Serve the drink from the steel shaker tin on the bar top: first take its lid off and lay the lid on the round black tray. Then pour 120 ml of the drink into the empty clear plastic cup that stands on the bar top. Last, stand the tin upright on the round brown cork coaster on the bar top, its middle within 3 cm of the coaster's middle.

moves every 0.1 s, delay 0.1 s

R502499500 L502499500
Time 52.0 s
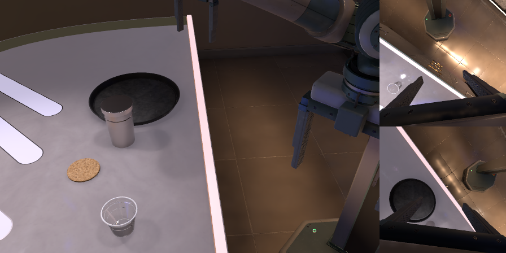C538 R499623529500600500575500434128e516548447 L555607350500600500575500434128e637547328

R497501496500498500500
R489504490500494500500
R478508482500489500500
R468512474500484500500
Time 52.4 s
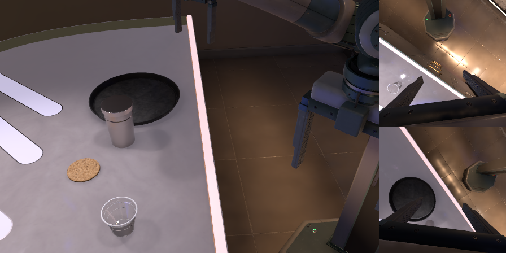C538 R497624527500600500577500436128e516548446 L555607350500600500575500434128e637547328

R460516468500480500500
R455518464500477501500
R453519462500476501500
R452519462500476501500e501514485
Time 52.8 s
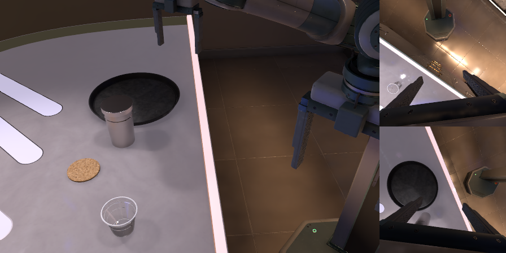C538 R483630516501600500590499455128e516553440 L555607350500600500575500434128e637547328

R452519462499476501500
R451519462499476501500
R452519462499476501500
R452519461500476501500
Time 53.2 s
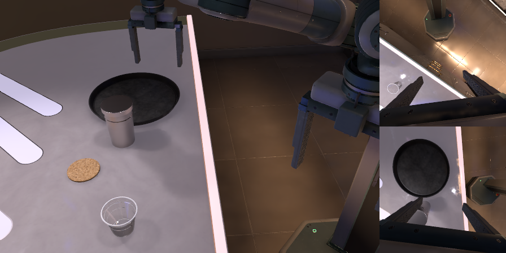C538 R467637504501600500598499482128e516557436 L555607350500600500575500434128e637547328

R452519461500476501500
R451519461500476501500
R453518463499477501500
R456517466499478501500
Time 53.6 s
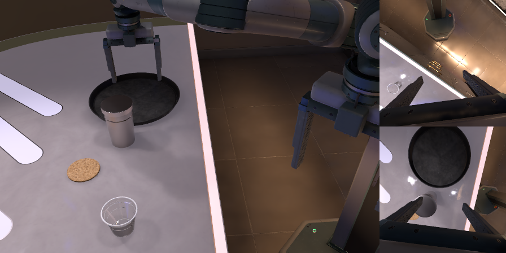C538 R451643491501600501600499509128e514564435 L555607350500600500575500434128e637547328

R463514471499482501500
R472511478499486502500
R482506486500491502500
hold
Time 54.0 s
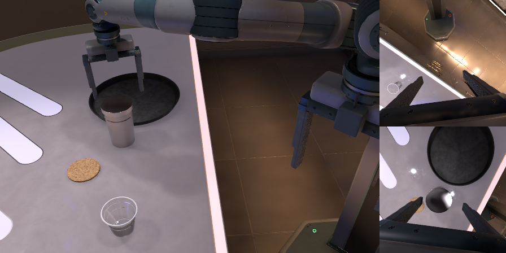C538 R439649481501600500596499529128e511570437 L555607350500600500575500434128e637547328

hold
hold
hold
hold
hold
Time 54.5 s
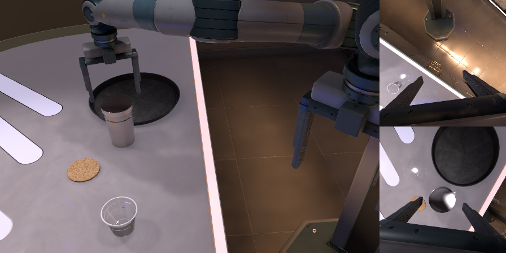C538 R437649480500600500595500532128e510571437 L555607350500600500575500434128e637547328

R502498500
R503497500
hold
hold
hold
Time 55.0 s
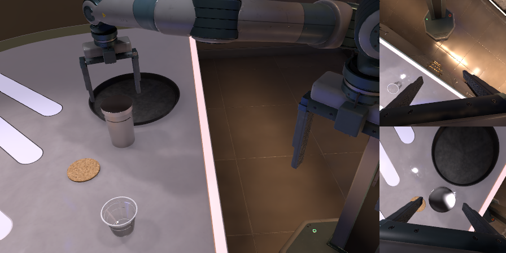C538 R437649480500600500595500532128e511571437 L555607350500600500575500434128e637547328

hold
R502506500
R502514500
R502523499
R502525499
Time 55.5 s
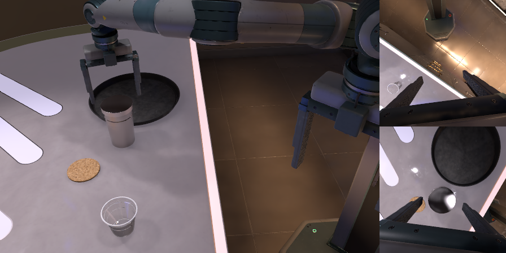C538 R437652480500600500595500532128e510572437 L555607350500600500575500434128e637547328

R502522499
R502516499
R502508500
R502503500
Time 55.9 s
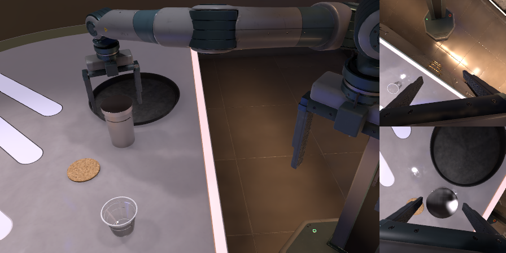C538 R437659479500600500595500532128e510576436 L555607350500600500575500434128e637547328

hold
R502499500500500500460
R502499500500500500460
R502499500500500500460
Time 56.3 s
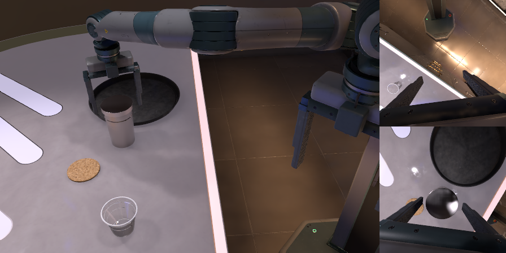C538 R437660479500600500595500532110e510577436 L555607350500600500575500434128e637547328

R502499500500500500460
R502499500500500500490
R502499501500500500490
R502499501499500500490
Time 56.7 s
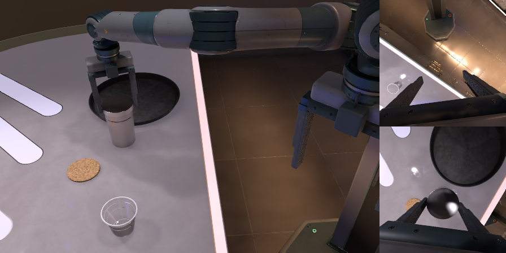C538 R437660479500600501595500532098e510577436 L555607350500600500575500434128e637547328

hold
hold
hold
hold
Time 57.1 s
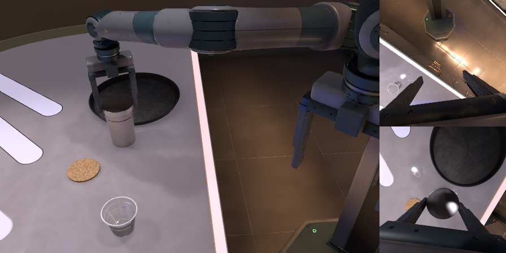C538 R437660480500600500595500532098e509577436 L555607350500600500575500434128e637547328

hold
R502493499 L498504505503497500500
R503487498500499500500 L493509510506494501500
R507482491500496500500 L486517517510489501500
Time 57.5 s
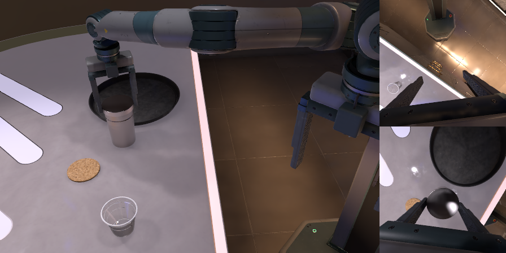C538 R437659479500600500595500532098e509577436 L554608350500600501576501435128e637547328

R513481483500492501500e512486484 L482522522513486501500
R521483471500487501500e518485474 L479526525515483500500
R526489464500484500500e523487468 L477527526517482501500
R530493459500481500500e526491464 L476528527517481501500
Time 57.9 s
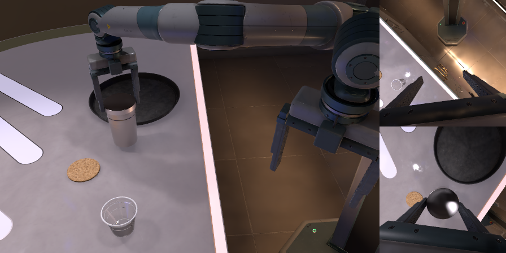C538 R441655474500600500591501541098e513572432 L547615357498599516585509449128e633553328

R531496457500480500500e527493464 L475528528517481501500
R532497456500479500500e529493464 L474527529517481501500
R532497456500479499500e530493466 L474527529517482501500
R532497456500480499500e531493468 L474527528517482502500
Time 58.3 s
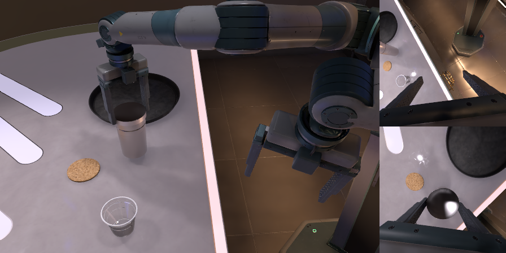C538 R451654459499600500580501561098e523569419 L538625366492594533594518471128e628563327

R532497456500480500500e532494469 L474527528517482502500
R532497456500480500500e533495470 L473526527517481502500
R533497456500479500500e534496471 L473526527518481501500
R533497456500479500500e534497473 L473526527518481501500
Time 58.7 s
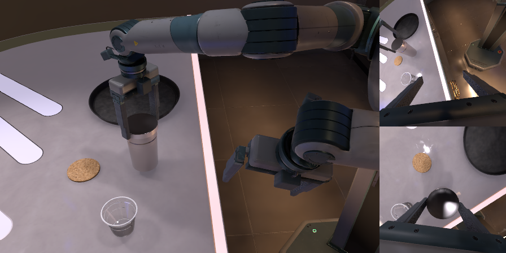C538 R461654445500600500563500577098e534566409 L529634375483586548597522495128e625574325

R532497456500479500500e535497474 L473526527517481501500
R532497456500480500500e535497476 L473526526517481501500
R532497456500480500500e535498477 L473525526517481502500
R531497458500480500500e534499479 L473526525517481502500
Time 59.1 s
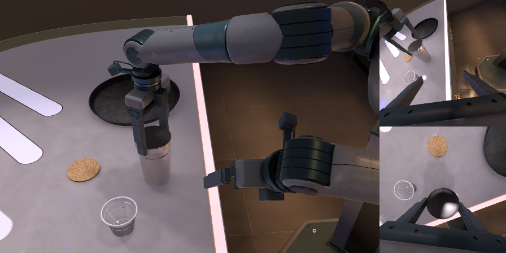C538 R471654430500600500543500590098e546564400 L519643384471575559596521520128e622585325

R529499460500481500500e531501482 L472525525517481502500
R524504467500485500500e523504486 L472525525517481501500
R519510475500489500500 L472525525517481501500
R512512486500493500500 L472525525517481501500
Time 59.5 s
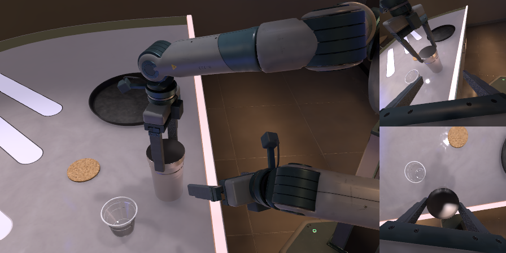C538 R480655418500600500524500597098e558563393 L509652392456563565588516544128e621598326

R506512494 L472526524517481501500
R503507499 L473525522517482501500
L475523520515483502500
L481518517512486502500
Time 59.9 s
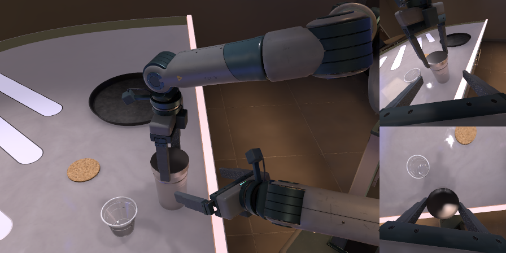C538 R482660415500600500520500598098e560565391 L499660399442550565577506564128e618610329

R502498500 L487513512509490501500
L493507507506494501500
hold
hold
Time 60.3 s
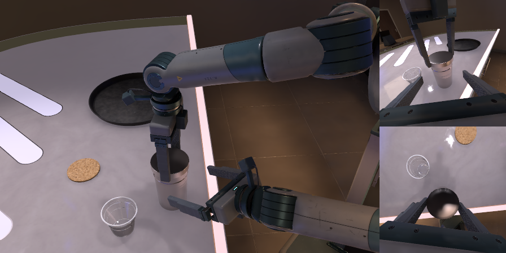C538 R482660415500600500520500598098e560566391 L494665403435542563569500572128e617618332

hold
L502498501
hold
L498500504
L491505511
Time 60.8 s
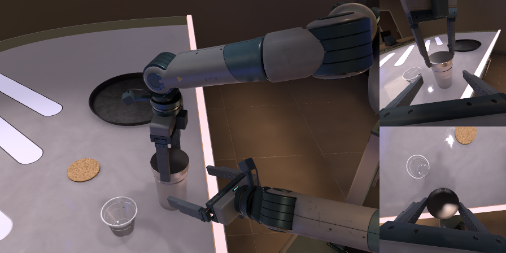C538 R482660415500600500520500598098e560566391 L494665403434542563569500573128e617619332

L481512521
L471518530
L465521536
L465522536
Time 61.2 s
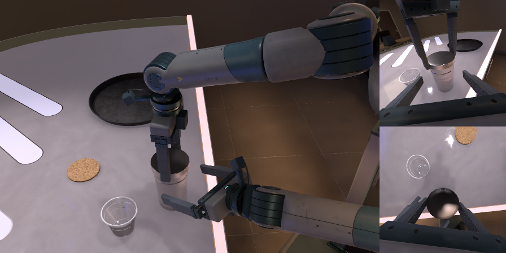C538 R482660415500600500520500598098e560566391 L488669408434542563569500572128e612623339

L470519531
L478513523
L487507514
L495503507
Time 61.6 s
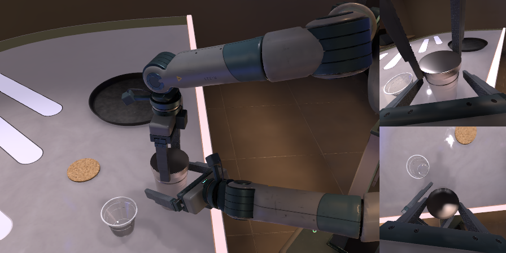C538 R482660415500600500520500598098e560566391 L477675419435542563569500572128e603630356

hold
hold
L502499501499500500460
L502498501499500500460
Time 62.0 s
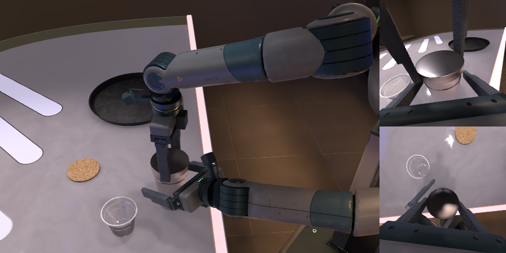C538 R482660415500600501520500598098e560566391 L475677420434542563569500572128e601631359

L502498500500500500460
L502498500500500500460
L502498500500500500460
L502498500500500500460
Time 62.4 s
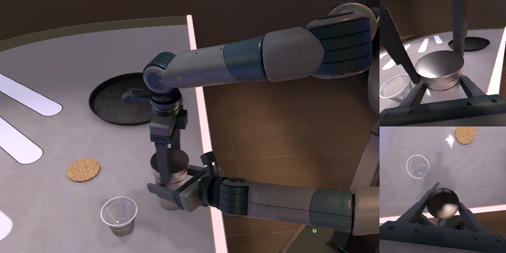C538 R482660415500600500520500598098e560566391 L475677421434542563569500572088e601630359

L502498499500500500490
L502498499500499500490
L502498499500499500490
hold
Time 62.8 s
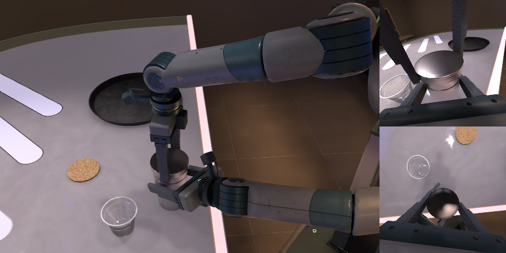C538 R482660415499600500520500598098e560566391 L475677421434542563569500572085e601630359

hold
hold
hold
R502496501
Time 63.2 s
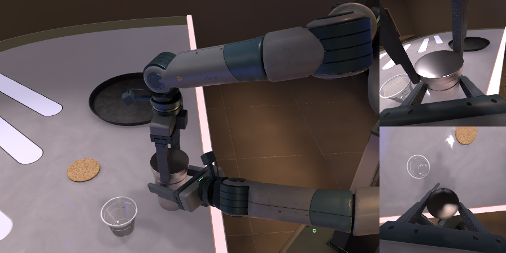C538 R482660415499600500519500598098e560566391 L475677421434542562569500573085e601630359

R502494501
R502490501
R502486501
R502482501
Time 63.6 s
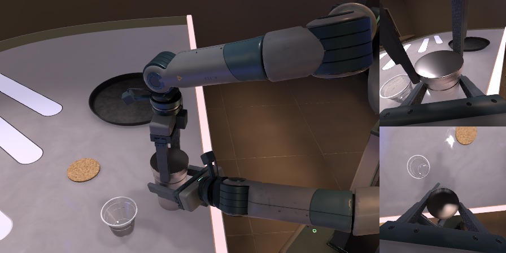C538 R482659415499600500519500598098e560565391 L475677420434542562569500573085e601630359

R502481500
R502480500
R502482500
R502487500
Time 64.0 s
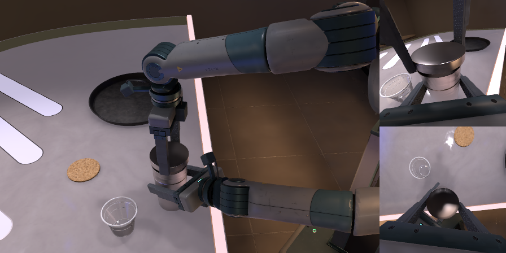C538 R482653415500600500520500598098e561562392 L475677420434542562568499573085e601630359

hold
hold
hold
hold
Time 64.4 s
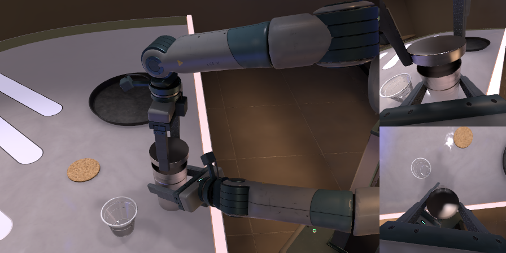C538 R482650415500600500520500598098e562561392 L475677420434542562568500573085e601630359

R498498510500498500500 L502498501500500501540
R495498521500495500500 L502498501500500500540
R490497536500491500500 L502498500500500500538
R486498547500487500500e469490521
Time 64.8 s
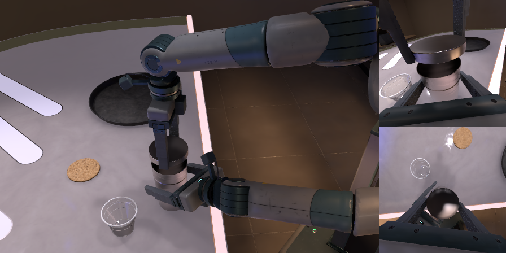C538 R481650418500600500518500598098e560561393 L475677420434542562569500573121e601630359

R483498558500484500500
R481499564500483500500 L503498499
R481502567500482500500 L509494494
R480506567500482500500 L517489487
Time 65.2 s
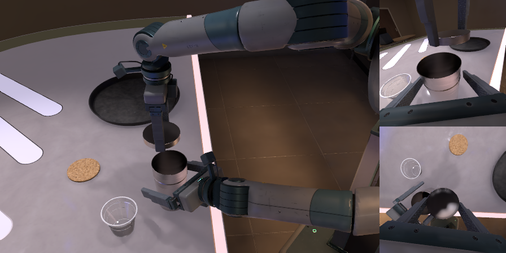C538 R475650435500600500501500600098e549557401 L475677420434542562569500573128e601630359

R481512566500482500500 L526482476e518484460
R481517565501482501500 L534477468e523479451
R481521564501482501500 L540473463
R481523564501483501500 L544470461500501500500
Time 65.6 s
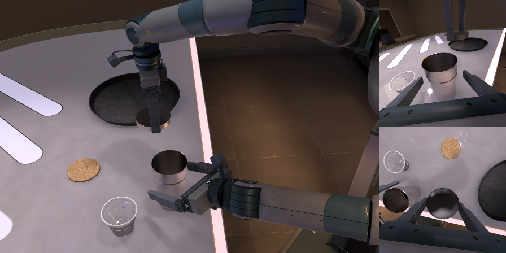C538 R468654456501600500481501598098e535555413 L482672414434542562568500573128e606625348

R481523564500483501500 L545467460
R481523564500483501500 L545466460
R481523564500483501500 L544465460
R481523564500483501500 L544465460
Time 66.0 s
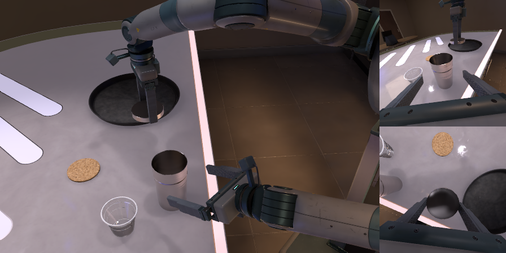C538 R461662477501600500461500592098e520558428 L496663401434542562568500573128e618615330

R481523564500483501500 L544465460
R481523564500483501500e469518558 L543465461
R481523564501483501500 L541466463
R482524563500483501500 L537469466
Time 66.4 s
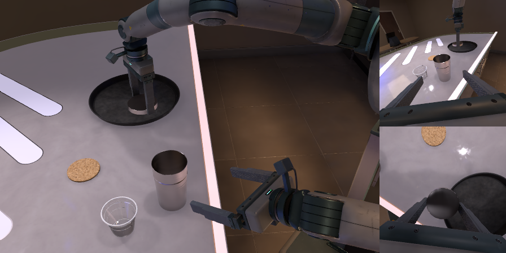C538 R454670498501600500444501583098e509563446 L510652388434542562568500573128e633606316

R483529560500484501500 L531475473
R485534553500485501500 L523481480
R488538539501489501500 L514488488
R493538525501493501500
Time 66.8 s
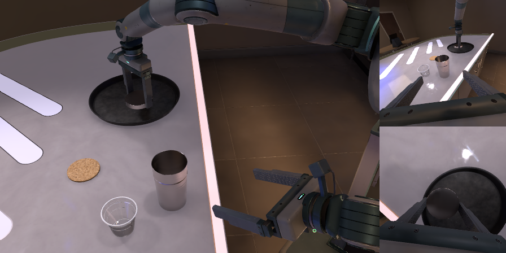C538 R447680518501600500429501571098e501572466 L520643378434542562568500573128e645602309

R497531512
R500522505500499501530
R501512501
hold
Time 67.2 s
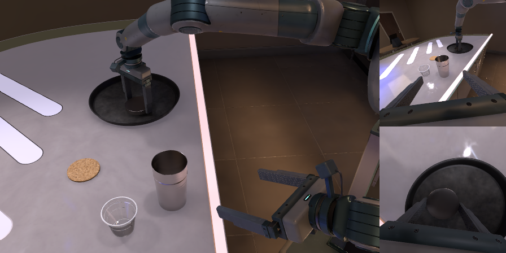C538 R445691524500600500425500566103e498581473 L521642377434542562569500573128e647602308

hold
hold
hold
hold
hold
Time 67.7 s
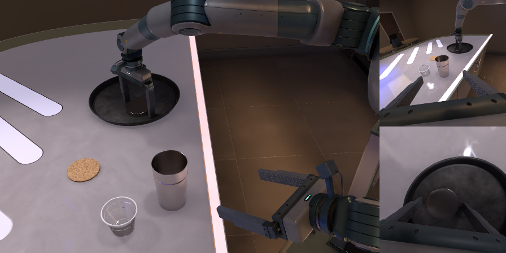C538 R445693524500600500425500566128e497582473 L521642377434542562569500573128e647602308

L504498501
hold
hold
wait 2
R502487500
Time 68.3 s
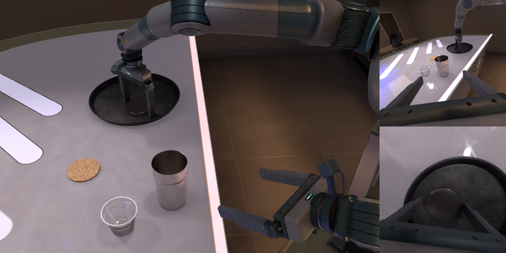C538 R445693524500600500425500566128e497582473 L522642377434542562569500573128e647601308

R502474499
R503458494498498501500
R506448485496496501500
R511454470492491502500
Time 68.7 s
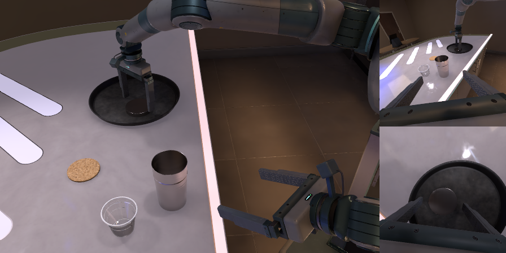C538 R445685523499600499425500566128e498577472 L522642377434542562569500573128e647601308

R515466455488487502500
R518479445484484503500
R519486441483483503500 L501499500
R519489439482482503500
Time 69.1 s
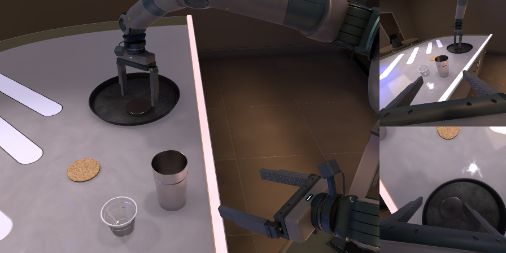C538 R450674509498599485416506554128e503562470 L522642377434542562569500573128e647602308

R520490439482482503500
R520490438482482503500
R521490439482482504500
R521489439482482504500
